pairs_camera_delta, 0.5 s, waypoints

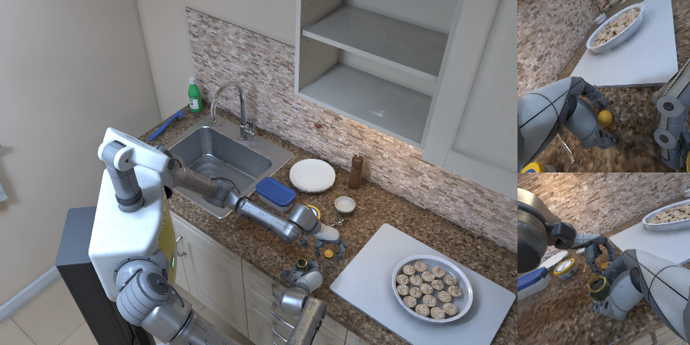R 159 341 1766, -25 -16 96, 95 -24 21, 35, tips 14 20 134, 25 70 135, 6 73 135, -11 69 131. L 264 307 1845, 3 72 70, -100 3 1, 61, tips 12 -12 134, 26 -90 135, 7 -90 135, -11 -43 71. Camera 1527, -3 -72 -70

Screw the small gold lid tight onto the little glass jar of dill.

R: position x=-1 y=+0 z=+1 rotation rx=-0.1 ry=+0.2 rz=+0.1 grip=-15 thumb thumb_x=+4 thumb_y=+42 thumb_z=-15 index index_x=-3 index_y=-25 index_z=-10 middle middle_x=-1 middle_y=-15 middle_z=-5 ring ring_x=+0 ring_y=-6 ring_z=-2 | L: position x=-1 y=+1 z=+0 rotation rx=+0.2 ry=+0.0 rz=-0.3 grip=-19 thumb thumb_x=+2 thumb_y=-11 thumb_z=+0 index index_x=+0 index_y=+11 index_z=+0 middle middle_x=+0 middle_y=+10 middle_z=+0 ring ring_x=+0 ring_y=-1 ring_z=-1
